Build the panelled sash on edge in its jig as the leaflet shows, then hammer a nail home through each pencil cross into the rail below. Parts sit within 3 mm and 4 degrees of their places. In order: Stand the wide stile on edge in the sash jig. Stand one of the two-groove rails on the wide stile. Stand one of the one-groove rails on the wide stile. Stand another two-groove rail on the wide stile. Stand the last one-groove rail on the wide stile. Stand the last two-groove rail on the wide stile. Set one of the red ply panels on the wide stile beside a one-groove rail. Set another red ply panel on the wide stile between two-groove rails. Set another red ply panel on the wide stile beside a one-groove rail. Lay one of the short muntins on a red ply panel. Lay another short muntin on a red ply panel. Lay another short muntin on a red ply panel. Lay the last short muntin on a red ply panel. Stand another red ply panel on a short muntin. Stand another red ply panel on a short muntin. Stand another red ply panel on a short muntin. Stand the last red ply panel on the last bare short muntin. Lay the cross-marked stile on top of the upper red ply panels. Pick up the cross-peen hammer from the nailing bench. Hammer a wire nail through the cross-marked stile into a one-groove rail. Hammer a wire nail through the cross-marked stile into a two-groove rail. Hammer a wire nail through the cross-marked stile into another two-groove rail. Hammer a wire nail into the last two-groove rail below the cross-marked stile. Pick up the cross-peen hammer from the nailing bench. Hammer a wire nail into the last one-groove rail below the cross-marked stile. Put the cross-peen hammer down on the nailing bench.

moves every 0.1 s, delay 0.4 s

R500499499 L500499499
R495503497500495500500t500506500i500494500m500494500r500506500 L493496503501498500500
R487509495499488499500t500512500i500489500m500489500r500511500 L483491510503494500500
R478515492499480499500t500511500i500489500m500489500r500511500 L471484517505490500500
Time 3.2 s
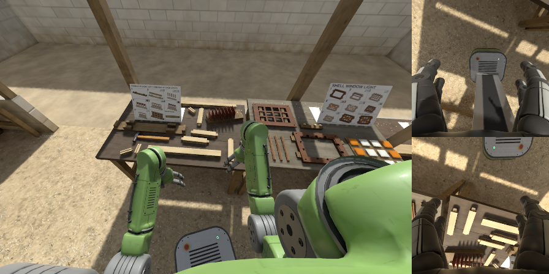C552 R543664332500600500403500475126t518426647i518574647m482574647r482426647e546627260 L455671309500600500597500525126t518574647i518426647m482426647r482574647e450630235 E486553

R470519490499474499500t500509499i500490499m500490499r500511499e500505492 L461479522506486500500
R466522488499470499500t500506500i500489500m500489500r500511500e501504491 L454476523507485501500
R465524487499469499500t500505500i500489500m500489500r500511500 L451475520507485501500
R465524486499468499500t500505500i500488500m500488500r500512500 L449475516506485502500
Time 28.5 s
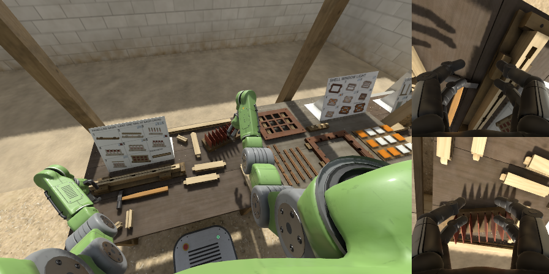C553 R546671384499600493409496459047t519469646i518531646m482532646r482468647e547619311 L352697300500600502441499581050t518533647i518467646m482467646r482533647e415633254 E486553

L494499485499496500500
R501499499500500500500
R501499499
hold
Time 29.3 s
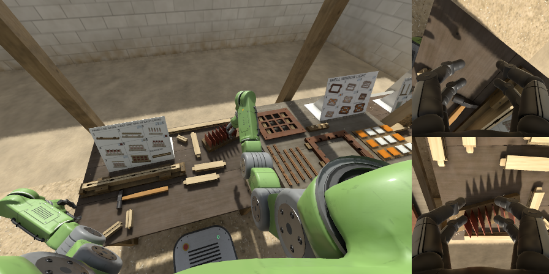C553 R546670386500600500403500475047t519469646i518531646m482532646r482468647e546621309 L340697281500600501427500568050t518533647i518467646m482467646r482533647e411633249 E486553

R502500499
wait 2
B501503500
B503510500
B507521499
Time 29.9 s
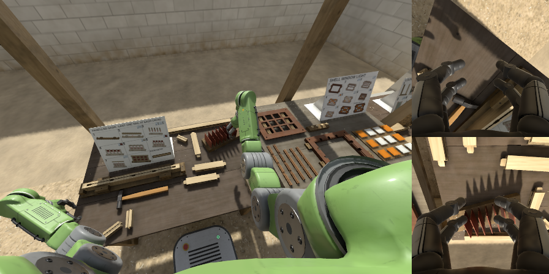C553 R546670386500600500403500475047t519469646i518531646m482532646r482468647e547621309 L340697281500600501427500569050t518533647i518467646m482467646r482533647e411633249 E486553

B511533499
B514543499
B516551500
B518557499
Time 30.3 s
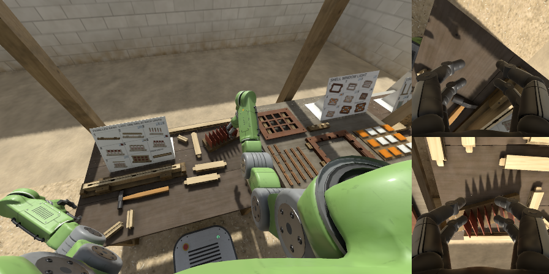C552 R545670386499600500403499475047t519469646i518531646m482532646r482468647e544621310 L339696281500600501427499569050t518533647i518467646m482467646r482533647e408633249 E486553

B519560499
B519560499
B518557499
B517553499
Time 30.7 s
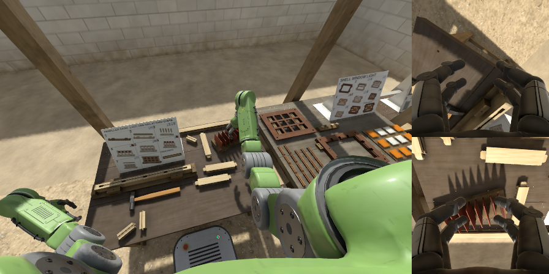C553 R546670386500600500403500475047t519469646i518531646m482532646r482468647e546621309 L340697281500600500427500569050t518533647i518467646m482467646r482533647e410633249 E486553

B515546499
B512537499
B509527499
B505516500
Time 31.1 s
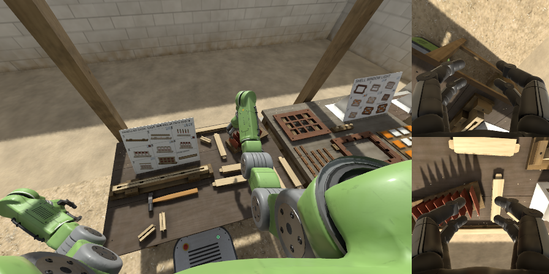C553 R547670385500600500403500475047t519469646i518531646m482532646r482468647e548621309 L341697281501600501427500569050t518533647i518467646m482467646r482533647e412633249 E486553

hold
hold
hold
hold
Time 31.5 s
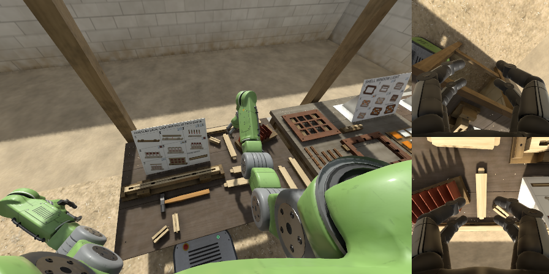C553 R548670385500600500403500475047t519469646i518531646m482532646r482468647e549621309 L342698281501600501427500569050t518533647i518467646m482467646r482533647e413633249 E486553

hold
hold
hold
hold
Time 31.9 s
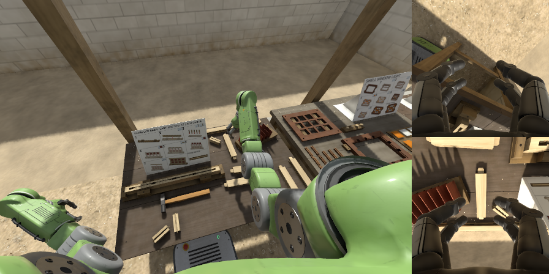C552 R546670386499600500403499475047t519469646i518531646m482532646r482468647e545621309 L340696281500600501427500569050t518533647i518467646m482467646r482533647e410633249 E486553

hold
R502500499
R501504499e500503501 L501503499e499504501
R500511499e500511501 L500511500e499511501
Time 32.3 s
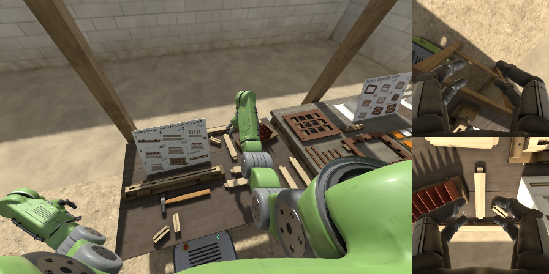C553 R546670385500600500403500475047t519469646i518531646m482532646r482468647e547621309 L341697281500600501427500569050t518533647i518467646m482467646r482533647e411633249 E486553

R500519499e500519501 L500519500e499519501
R500525499e500524501 L501525500e500523501
R501527500e500525501 L501527499e500524500
R501526499e500524501 L501526499e500523500
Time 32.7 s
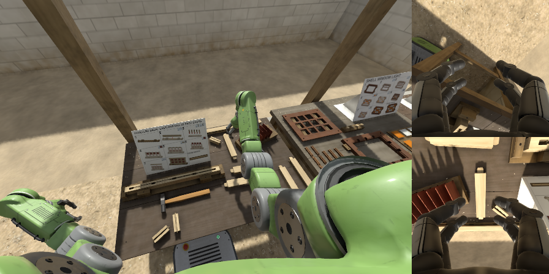C552 R546670386500600500403500475047t519469646i518531646m482532646r482468647e546621309 L340697281500600501427500569050t518533647i518467646m482467646r482533647e410633249 E486553

R502523499e500523501 L501523499e500523501
R501522499e500522501 L501521499e500523501
R501518499e500521502 L501517499e500523501
R500511499e500515502 L501510499e500517501
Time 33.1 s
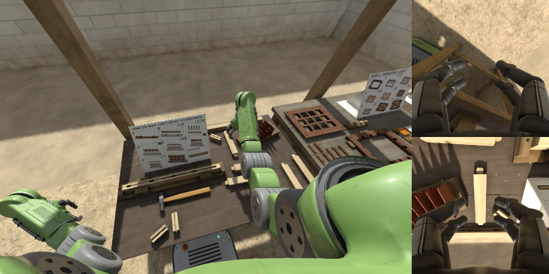C553 R546672385500600500403500475047t519469646i518531646m482532646r482468647e547621309 L340699281500600501427500569050t518533647i518467646m482467646r482533647e411633249 E486553

hold
hold
hold
hold
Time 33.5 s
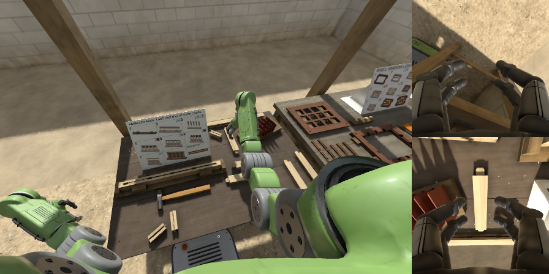C553 R546670385500600500403500475047t519469646i518531646m482532646r482468647e547621309 L341697281500600500427500568050t518533647i518467646m482467646r482533647e411633249 E486553

hold
R501511500
R500521500
R500525500
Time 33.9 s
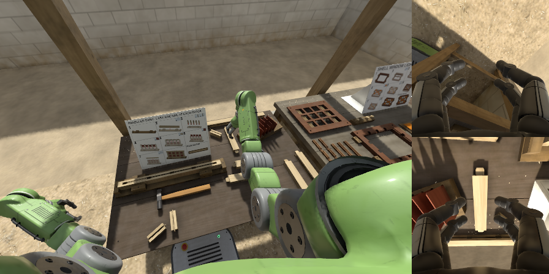C552 R546670386500600500403500475047t519469646i518531646m482532646r482468647e546621309 L340697281500600501427500569050t518533647i518467646m482467646r482533647e411633249 E486553

R500521501
R500513500
hold
hold
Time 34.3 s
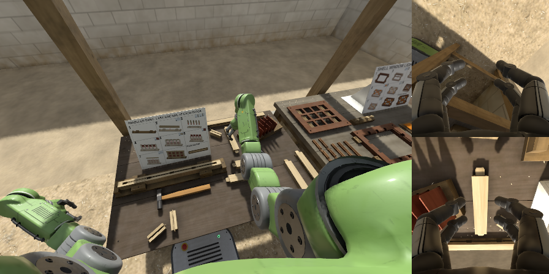C553 R546677386500600500403500475047t519469646i518531646m482532646r482468647e546623309 L340697281500600501427500569050t518533647i518467646m482467646r482533647e411633249 E486553

hold
R501512497500501499500
R502524496
R502529496500501500500
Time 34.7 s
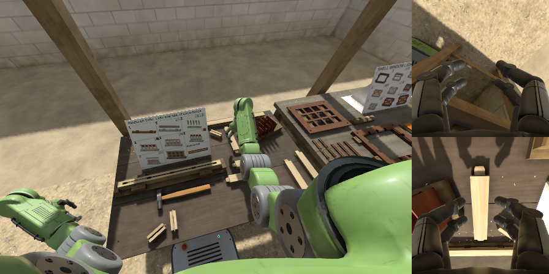C553 R546680386500600500403500475047t519469646i518531646m482532646r482468647e546624309 L340697281500600501427500569050t518533647i518467646m482467646r482533647e411633249 E486553

R502525499
R501524499
R501521499501500500500
R501512499
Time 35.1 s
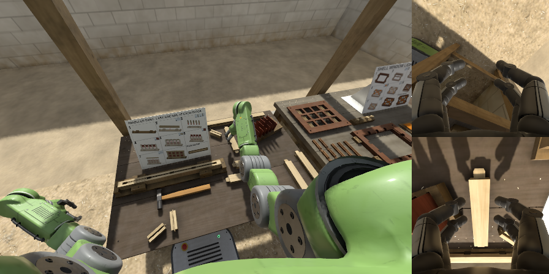C553 R546688385500600499403500476047t519469646i518531646m482532646r482468647e546626308 L341697281500600501427500569050t518533647i518467646m482467646r482533647e411633249 E486553

R501504499
hold
hold
Rt500502500i500497500m500498500r500503500
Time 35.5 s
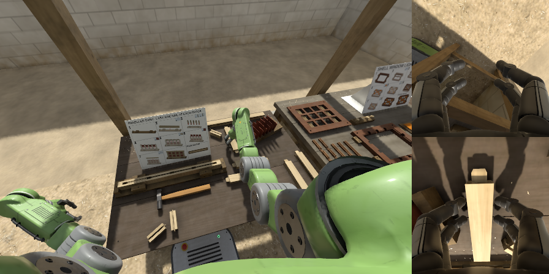C553 R546696385500600500403500476047t519469646i518531646m482532646r482468647e546627308 L340697281500600501427500569050t518533647i518467646m482467646r482533647e411633249 E486553

Rt500504500i500495500m500496500r500505500
Rt500504500m500496500r500505500
Rt500504500i500495500m500496500r500505500
Rt500504500i500495500m500496500r500505500
Rt500504500i500500501m500496500r500505500
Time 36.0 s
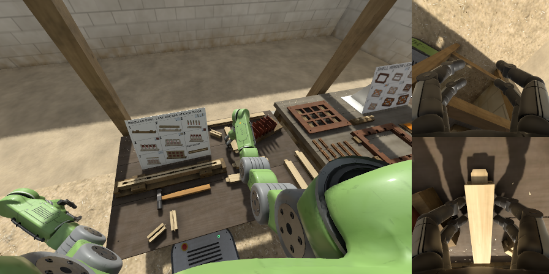C553 R546696385500600500403500476045t519470646i518530646m482531646r482469647e546627308 L340697281500600501427500569050t518533647i518467646m482467646r482533647e411633249 E486553

Rt499500500i500499500m500500501r500501500
Rt500512496i500481494m500482495r500519494
Rt500524490i500463483m500465484r500535484
Rt500533484i500453473m500454474r500546473
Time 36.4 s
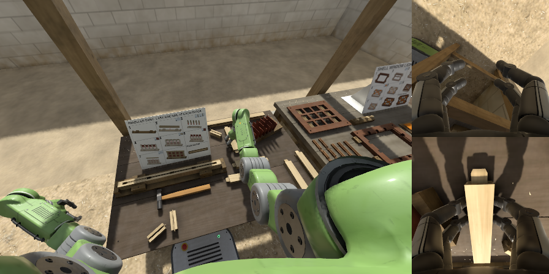C553 R546696385500600500403500476035t518475646i518526647m482526647r482475647e546627308 L340697281500600501427500569050t518533647i518467646m482467646r482533647e411633249 E486553

Ri500455474m500456475r500545474
R500497499
R500485498r500544475
R500472494501498499500
R498467482502491495500
R495468467504484490500
R493470456505478486500
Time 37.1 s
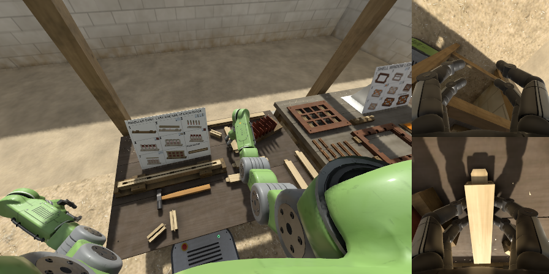C553 R546696385500600500403500476032t518476645i518524646m482524646r482477646e546627307 L340697281500600501427500569050t518533647i518467646m482467646r482533647e411633249 E486553

R492470451505475484500
R491470450505473483500
R491469452505473483500
R491470455505473483500
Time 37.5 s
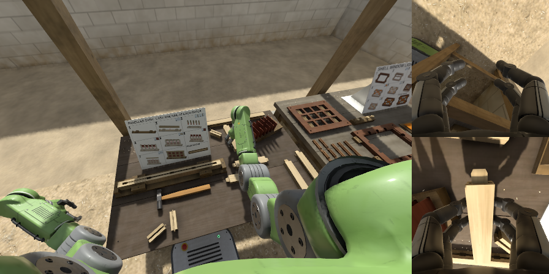C553 R545683376509599506408511462032t518477645i518524646m482524646r482477646e543632293 L340697281500600500427500569050t518533647i518467646m482467646r482533647e411633249 E486553

R491470458505473483500
R489470460505474482500
R488471463505474482500
R486472468505474482500
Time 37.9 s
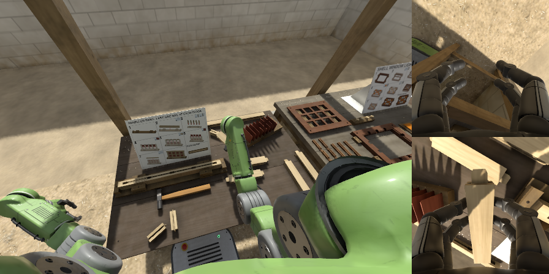C552 R542670358527594522433534434032t518477645i518524646m482524646r482477646e543635270 L341697281500600501427500569050t518533647i518467646m482467646r482533647e411633249 E486553

R485473471505474482500
R483475475506474481500
R482476478507475481500
R481479482507475481500
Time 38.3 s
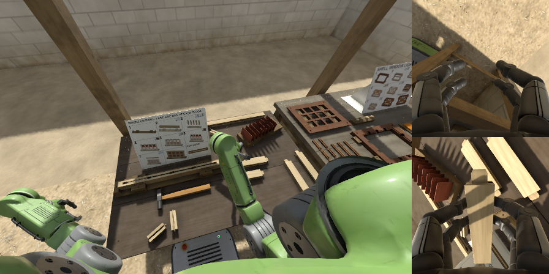C552 R537658343537583541472552419032t518477645i518524646m482524646r482477646e549634252 L341697282500600501427500569050t518533647i518467646m482467646r482533647e411633250 E486553

R479481485507475481500
R477483489508476480500
R476485492508476480500e517501505
R475488495509477481500e514504506 Le500502500
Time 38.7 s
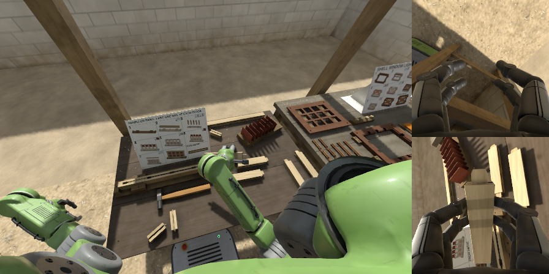C552 R530647334539568562517561423032t518477645i518524646m482524646r482477646e559631245 L340697282500600500427500569050t518533647i518467646m482467646r482533647e411633250 E486553

R473489498510477481500
R471491500511477480500
R471494502511477480500
R470496504511478480500
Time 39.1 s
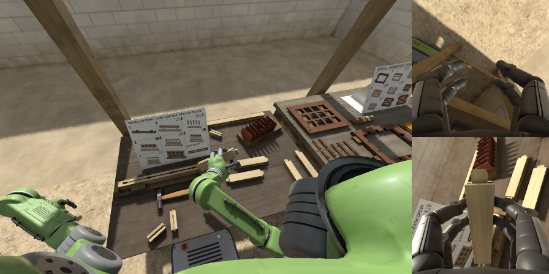C552 R519640330531550581558558442032t518477645i518524646m482525646r482477646e567631247 L340696282500600501427500569050t518533647i518467646m482467646r482533647e411633250 E486553

R469498506512478480500
R469500507513479480500
R469501508514479480500
R470504508515480481500
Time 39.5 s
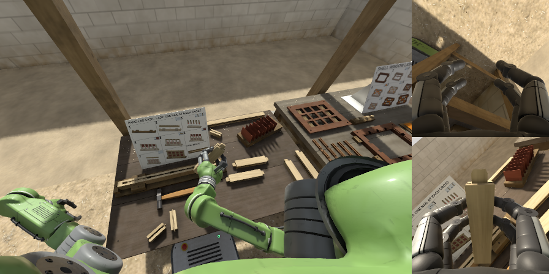C552 R507636331514530594587543474032t518477645i518524646m482524646r482477646e570631249 L340696282500600501427500569050t518533647i518467646m482467646r482533647e411632250 E486553

R472507507514481483500t501530486i499455475m499456475r499543476
R480514505510486488500
R490518503506492493500
R498514501
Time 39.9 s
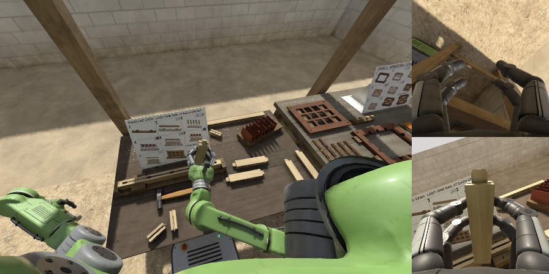C552 R492635335492511599598517506032t518477645i518524646m482524646r482477646e571633248 L340696282500600501427500569050t518533647i518467646m482467646r482533647e411632250 E486553

R501506500
hold
R501499499500499500500
R501499499
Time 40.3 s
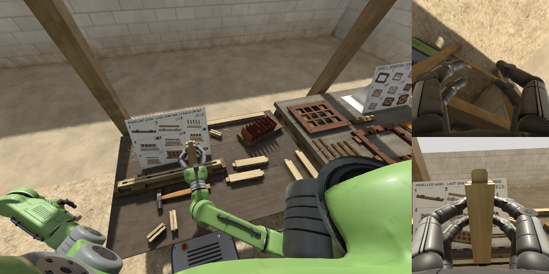C552 R484641336476501597597500524032t519477645i518524646m482524646r482477646e570635246 L340696282500600501427500569050t518533647i518467646m482467646r482533647e411632250 E486553

hold
R502500500
R502506501500501500500
R501512501501501500500
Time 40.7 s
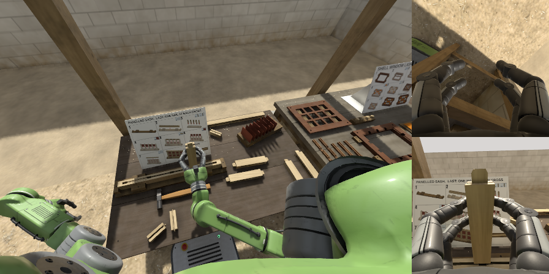C552 R484641336475500597597500525032t519477645i518524646m482524646r482477646e571635246 L340696282500600501427500569050t518533647i518467646m482467646r482533647e411632250 E486553

R501515501501501500500
R501515500
R501513499
R502512499
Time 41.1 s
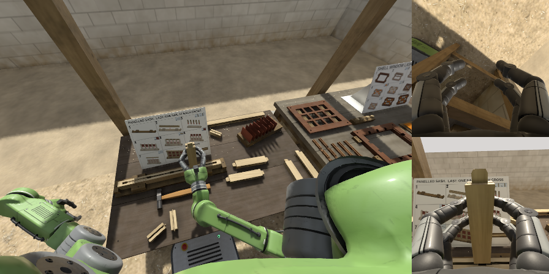C552 R484643337476500597597500524032t519477645i518524646m482524646r482477646e570635246 L340696282500600501427500569050t518533647i518467646m482467646r482533647e411632250 E486553

R502506499
R501502499
hold
hold
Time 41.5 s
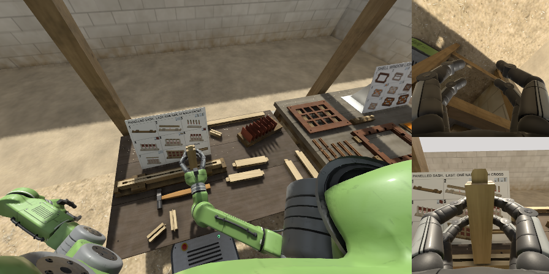C552 R484649337477500597597499523032t519477645i518524646m482524646r482477646e569637247 L340696282500600501427500569050t518533647i518467646m482467646r482533647e411632250 E486553

R501499500
hold
hold
R501500499
Rt500526489i499461480m499461480r499538481
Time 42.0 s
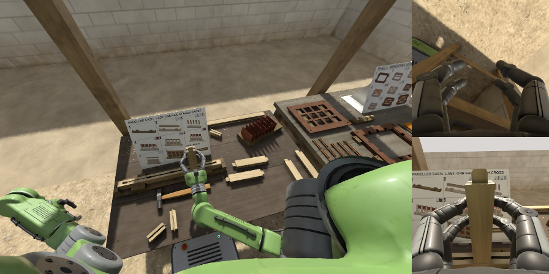C552 R484650337477500597597499523032t519477645i518524646m482524646r482477646e569637247 L340696282500600501427500569050t518533647i518467646m482467646r482533647e411632250 E486553

Rt500511496i500482494m500482494r500517494
Rt500499500i500500501m500500501r500500501
Rt500499500i500501500m500501500r500499500
Rt500499500i500501500m500501500r500499500
Rt500499499i500501499m500501499r500499499
Rt500496500i500504500m500503500r500496500
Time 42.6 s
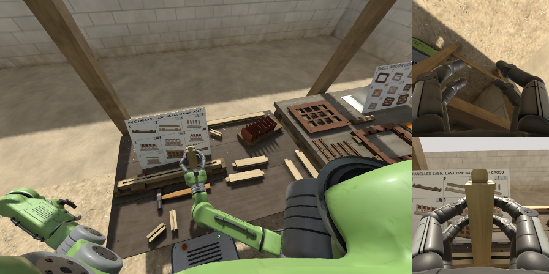C552 R484650337477500597597499523034t519475645i518525646m482525646r482476646e569637247 L340696282500600501427500569050t518533647i518467646m482467646r482533647e411632250 E486553

Rt500488501i500511500m500511500r500488500
Ri500512500m500512500r500487500
Ri500508500m500508500r500491500
Rt500497500
hold
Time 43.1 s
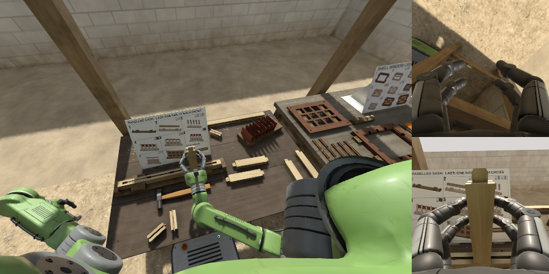C552 R484650337477500597597499523046t519469646i518531647m482531646r482470646e569637247 L340696282500600501427500569050t518533647i518467646m482467646r482533647e411632250 E486553

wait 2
R506501485t500501500i500499500m500499500r500501500 L498500499500506502500
R512502471499502501500t500507499i500490499m500490499r500509499 L494500499501513503500
R523501467496507505500t500502500i500498500m500498500r500502500 L491499501501520505500
R532498472493514509500t500506499i500491499m500491499r500509499 L489498503501524507500
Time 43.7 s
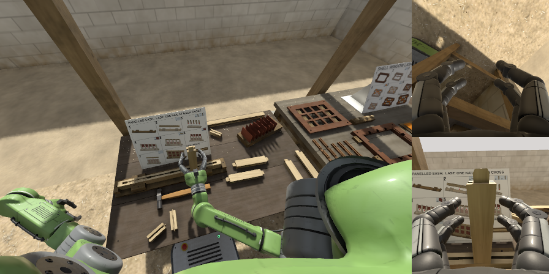C552 R484650337477500597597499523062t519461646i518539647m482538646r482461646e569637247 L340696282500600501427500569050t518533647i518467646m482467646r482533647e411632250 E486553

R540499481491520512500t500499501i500503501m500503501r500498501 L489498505501525507500
R544503490489524514500 L489498505501524507500
R544509501489526515500 L491498504501519506500
R542514510489527516500i500502500m500502500 L494498502501514505500
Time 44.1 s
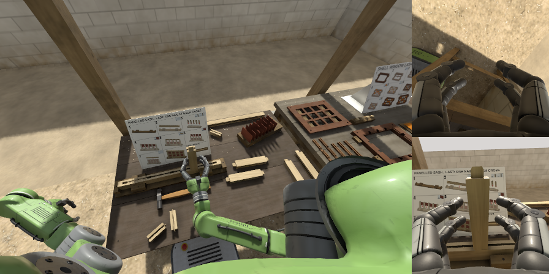C552 R491651327482503598598504517053t519465646i518534646m482533646r482466646e576634251 L337696282496600502443496582050t518533647i518467646m482467646r482533647e411632250 E486553

R541518517489528516500 L497498501500507503500
R540520520490527517500
R539521521491527517500
R538521520492527517500
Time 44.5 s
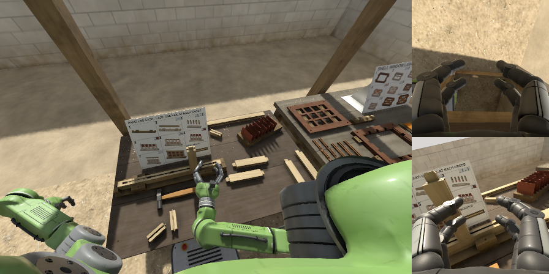C552 R508653325512517598596523484055t519464647i518536647m482535647r482465647e576634251 L333696284488599505471491595050t518533647i518467646m482467646r482533647e411633249 E486553

R537520518492527517500
R537519516493527518500
R536518514494526518500
R536517512495526518500
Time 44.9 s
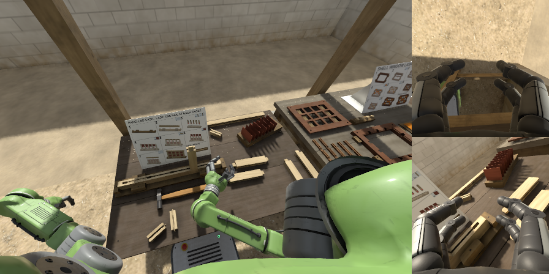C552 R525662333541536584575539447056t519464647i518536647m482536647r482464647e567636245 L332696285487599506475491596050t518533647i518467646m482467646r482533647e411633250 E486553

R535515511495527518500
R534513511496527518500
R534511511496526518500
R534509510497526519500
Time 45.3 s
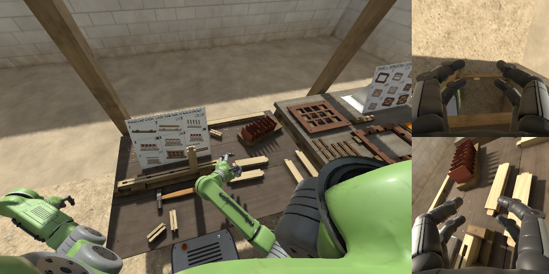C552 R540671339556555561540547421056t519464647i518536647m482536647r482464647e557638245 L332696285487599506475491596050t518533647i518467646m482467646r482533647e411633250 E486553

R533506509498527519500 L501499499
R532504508498527518500
R533502508499526518500
R533500508499526518500
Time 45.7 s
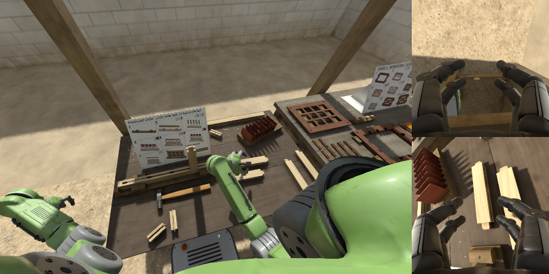C552 R554677342558573535496546411056t519464647i518536647m482536647r482464647e548639252 L332696284487599506475491596050t518533647i518467646m482467646r482533647e411633249 E486553

R533497508500526518500
R533495510500526518500
R532496517501526518500
R531498525501525518500
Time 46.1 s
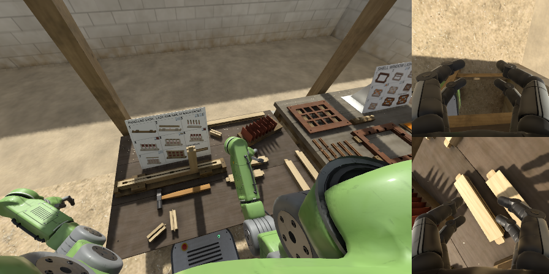C552 R566679345545588514452537420056t519464647i518536647m482536647r482464647e546638263 L332696284487599506475491596050t518533647i518467646m482467646r482533647e411633249 E486553

R528502536502524517500
R524505544503522516500
R518505541503518513500
R512503531502512509500
